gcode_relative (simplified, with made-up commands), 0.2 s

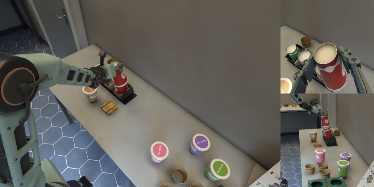R 585 303 324, 75 41 -52, 61 -74 30, 57. Base. Camera 178 -221 915, 49 40 -78, 69 -72 6

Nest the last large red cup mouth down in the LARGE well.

G91 G1 X-2.0 Y12.7 Z3.9 A6.9 B-2.7 C-3.4 S56.3
